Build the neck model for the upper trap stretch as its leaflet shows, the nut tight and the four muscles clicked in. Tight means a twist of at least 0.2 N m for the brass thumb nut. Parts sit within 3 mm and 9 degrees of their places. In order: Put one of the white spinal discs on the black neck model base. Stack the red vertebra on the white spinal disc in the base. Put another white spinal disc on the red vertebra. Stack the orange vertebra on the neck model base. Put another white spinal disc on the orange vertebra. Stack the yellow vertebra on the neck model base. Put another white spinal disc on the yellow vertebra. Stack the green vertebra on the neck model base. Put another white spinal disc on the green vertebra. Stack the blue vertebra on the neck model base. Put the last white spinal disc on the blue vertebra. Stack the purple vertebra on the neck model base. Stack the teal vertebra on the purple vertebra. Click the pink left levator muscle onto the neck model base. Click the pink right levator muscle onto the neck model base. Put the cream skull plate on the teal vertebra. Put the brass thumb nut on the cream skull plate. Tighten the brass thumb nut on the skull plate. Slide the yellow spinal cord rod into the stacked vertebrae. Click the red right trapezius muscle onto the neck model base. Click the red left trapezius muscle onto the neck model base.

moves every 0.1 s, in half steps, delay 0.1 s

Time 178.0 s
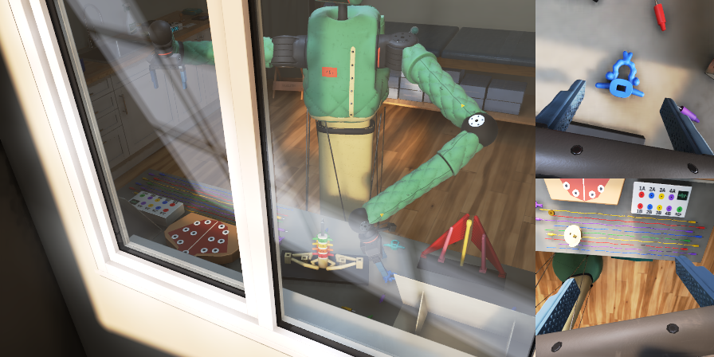C532 R395682713500600500402500521110e384682826 L588818590540591493485499401086e670705631

L511536505502500501500
L514550504
L513546501
L510538502
L508524502
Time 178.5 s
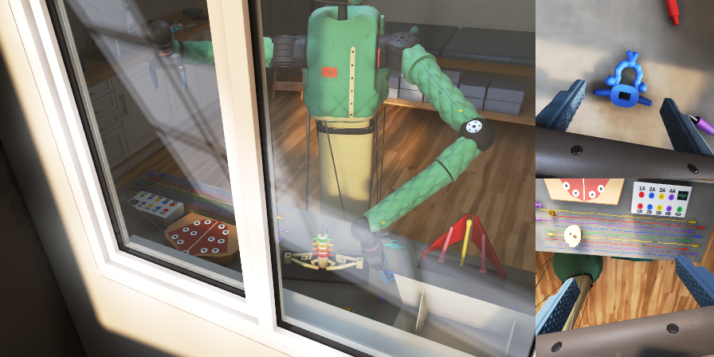C532 R395682712500600500402500521110e384682826 L590828590540591494485500401086e670710632

L504510502
hold
L502498501
L502498501500500500460
L504498502500500500460
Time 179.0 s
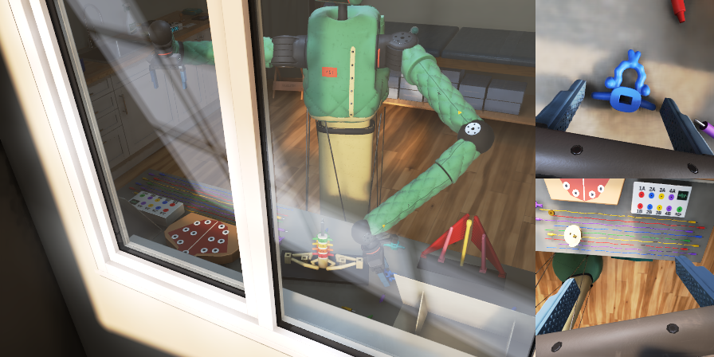C532 R395682713500600500402500521110e384682826 L591830590540591494485500401086e669712633

L502496501500500500460
L502498501500500500490
L502492501500500500490
L504482502499500502490e492490494
L502470501
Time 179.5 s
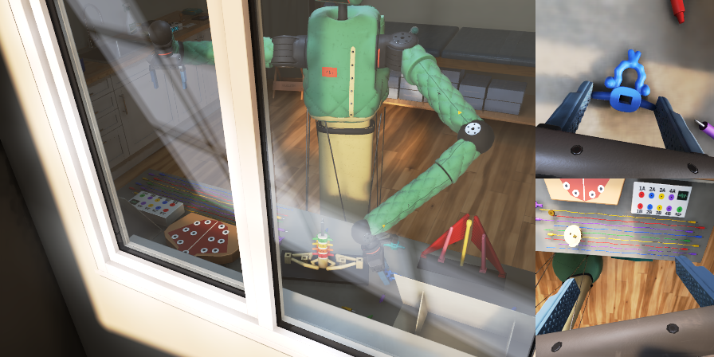C532 R395682712500600500402500521110e384682826 L591830590540591494485500401071e669712633

L502460501500500500500
L504456502
L501456503
L501468503
hold
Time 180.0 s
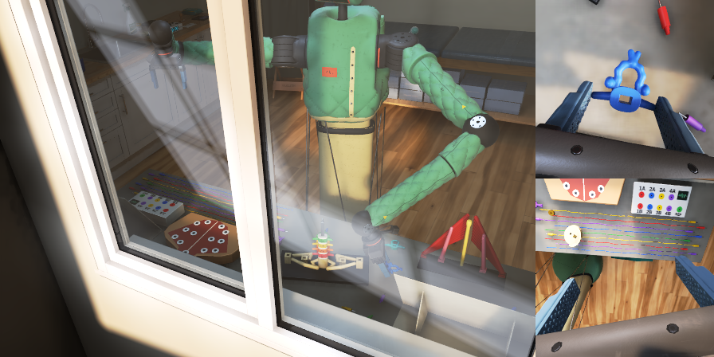C532 R395682713500600500402500521110e384682826 L591821590540592494485500401071e672706632

hold
hold
L491474500499494502500
L481448498498488504500
L469420497498472508500e491476491
